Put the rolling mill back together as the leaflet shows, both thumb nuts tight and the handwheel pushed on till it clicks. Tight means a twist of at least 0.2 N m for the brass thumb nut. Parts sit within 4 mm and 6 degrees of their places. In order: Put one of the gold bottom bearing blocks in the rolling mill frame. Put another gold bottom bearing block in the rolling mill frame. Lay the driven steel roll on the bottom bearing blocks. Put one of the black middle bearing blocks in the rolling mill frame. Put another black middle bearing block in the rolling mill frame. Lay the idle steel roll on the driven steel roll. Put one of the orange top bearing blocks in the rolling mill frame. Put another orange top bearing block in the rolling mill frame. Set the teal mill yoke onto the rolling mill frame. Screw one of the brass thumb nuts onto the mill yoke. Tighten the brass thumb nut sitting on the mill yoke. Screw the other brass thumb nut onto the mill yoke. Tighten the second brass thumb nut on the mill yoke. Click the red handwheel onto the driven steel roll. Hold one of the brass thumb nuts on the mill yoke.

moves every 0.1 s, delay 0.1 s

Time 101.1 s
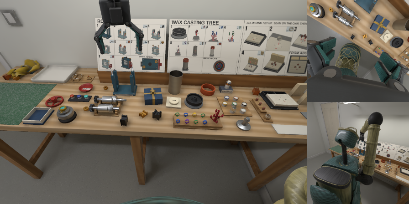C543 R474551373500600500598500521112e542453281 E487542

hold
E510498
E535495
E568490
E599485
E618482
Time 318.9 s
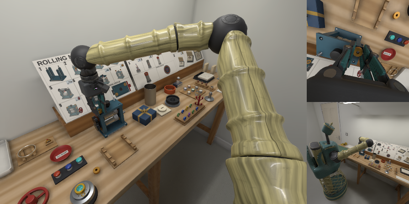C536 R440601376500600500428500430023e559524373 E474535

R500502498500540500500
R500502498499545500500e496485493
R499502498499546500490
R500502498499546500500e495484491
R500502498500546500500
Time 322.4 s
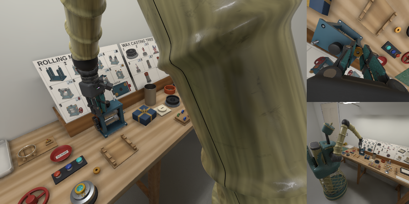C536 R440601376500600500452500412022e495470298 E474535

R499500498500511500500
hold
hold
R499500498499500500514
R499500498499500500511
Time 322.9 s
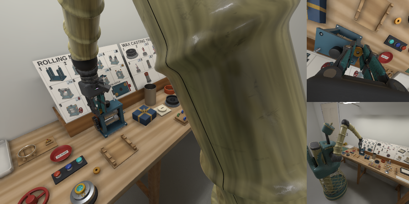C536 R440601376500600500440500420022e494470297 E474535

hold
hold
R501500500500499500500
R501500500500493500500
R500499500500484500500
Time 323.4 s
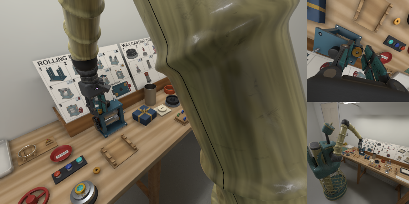C536 R440601376500600500441500419033e494470297 E474535

R500499500500469500500
R501500501500455500500e532498528
R501500501500449500500
R500500500500449500500e535502533
R499500499500449500500
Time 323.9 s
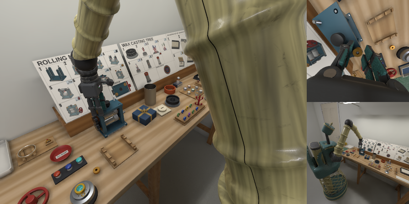C536 R441601376500600500511500401033e506469308 E474535

R499500499500449500500
R500500500500449500500e534510534
R500500500499449500500
R500500500499449500500
R500500500500449500500e530517531
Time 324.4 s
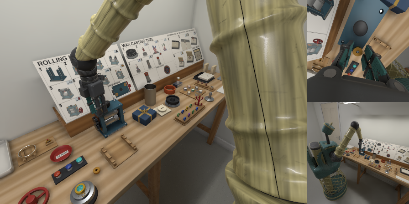C536 R440601376500600500589500455033e525474326 E474535

R500500499500449500500
R500500500499449500500
R500500500499449500500e525522530
R499500499500449500500
R500500499500448501500e522524527
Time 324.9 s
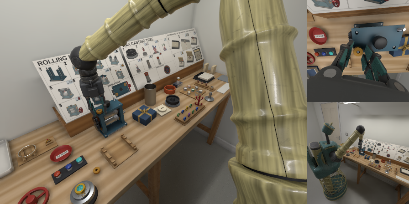C536 R441601376500600500587500550033e540484343 E474535

R500500500500449500500
R500501501500449500500e517526524
R499501499500449500500
R500500499500448500500e514525520
R500499499500449500500
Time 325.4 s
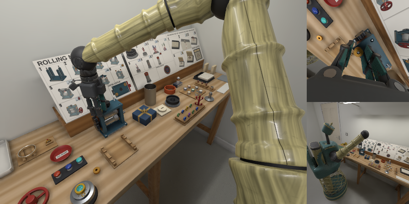C536 R440601376500600500506500600033e550497356 E474535

R499500500500449500500e510524518
R499501500500449500500
R500501500500449500500e508523515
R500500499500448500500
R500500500500449500500e506521512
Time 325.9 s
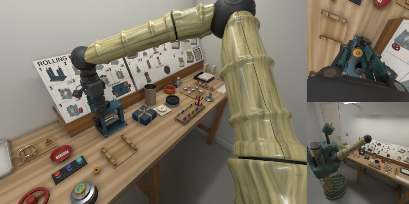C536 R440601376500600500420500559033e556510365 E474535

R500500500500449500500
R499500500500448500500e504521511
R499500500500448500500
R500501500500448500500e503520510
R500500499500451500500
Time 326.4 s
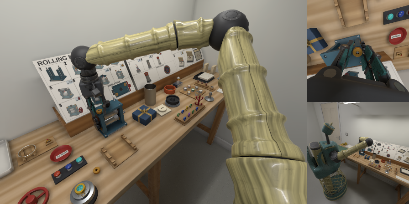C536 R440601376500600500406500465033e558521371 E474535

R500500499500464500500
R500500500500478500500e501507503
R499499500500490500500
hold
R500500499
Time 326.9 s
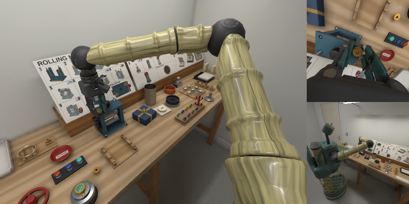C536 R440601376500600500434500425033e559527374 E474535

R500500499500500500482
hold
hold
hold
hold
R499500498
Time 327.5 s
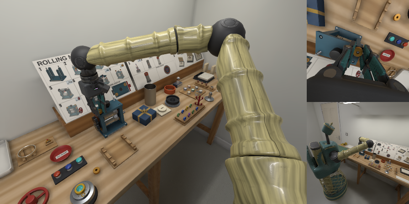C536 R440601376500600500434500425023e560527374 E474535

R499500498500500500490
hold
hold
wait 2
R499501498500507500500
R499502498500516500500e498498499
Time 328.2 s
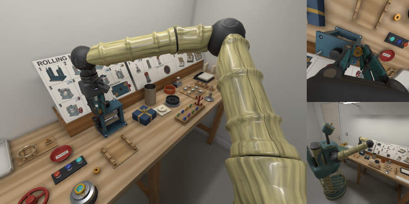C536 R440601376500600500434500425023e559526374 E474535

R500502499499529500500
R500502499499540500500e498489495
R500502499500545500500
R500502498500546500500e496485492
R500501498500546499500
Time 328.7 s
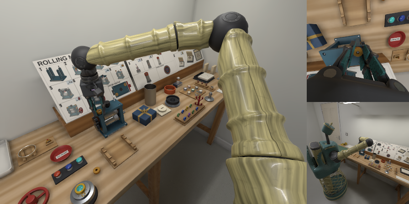C536 R440601376499600500403500475023e559521371 E474535

R500501499500546499500e495484492
R500501498500546500500
R500501499500546500500
R500501499499546500500e493483489
R500501499500546499500
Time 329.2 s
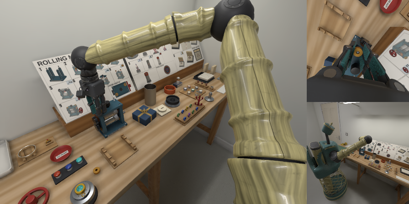C536 R440601376499600500419499558022e556512366 E474535

R500501499500546499500e491482488
R500501499500545500500
R500501499500545500500
R499501499500546500500e488480485
R499501499500546499500
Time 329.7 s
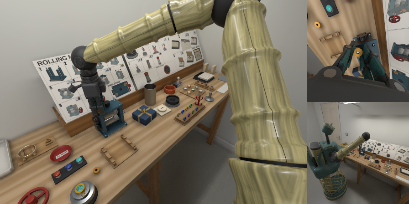C536 R440601376499600500493500600022e552501359 E474535

R500501499499546499500e486480483
R500501499500545500500
R500501499500545500500e484479480
R499501499500546499500
R499501499500545499500e481480478
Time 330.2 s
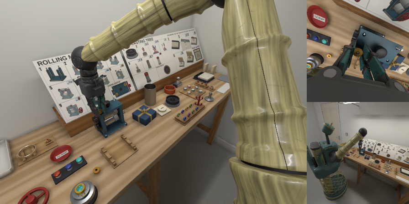C536 R440601377499600500572500569022e544490349 E474535

R499501499500545499500
R500500499500546500500e479481475
R500500499500545500500
R500500499500545499500e475482473
R499500499500545499500
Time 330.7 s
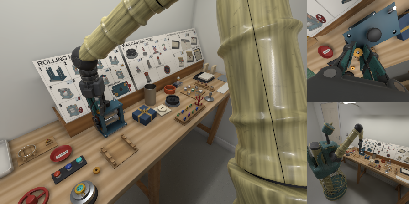C536 R441601376499600500599501489022e534479336 E474535

R499500499500545499500e473486471
R499500499500546499500
R500500499500546499500e471489471
R499500499500545499500
R499500499500545499500e469493471
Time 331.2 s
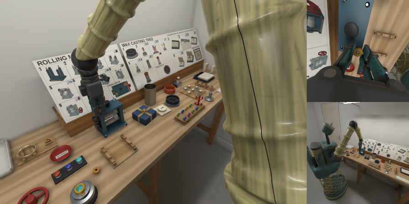C536 R440601376499600499555500416022e519472321 E474535

R499500499500545499500
R499500499500545499500e468497471
R499500499500545499500
R500500498500543499500e469501472
R500500498501532499500
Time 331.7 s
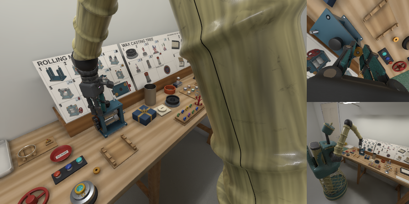C536 R440602376499600499471499404022e502469305 E474535

R500500498500520499500
R500500498500510499500
hold
hold
R500500499500499500514
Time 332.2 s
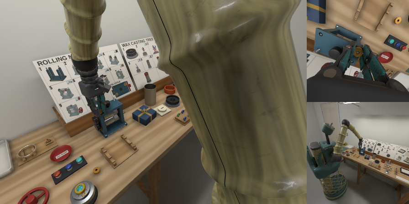C536 R440602376500600500439500421022e495470298 E474535

R500500499500499500511
hold
hold
R500500500500498500500
R500500500500493500500
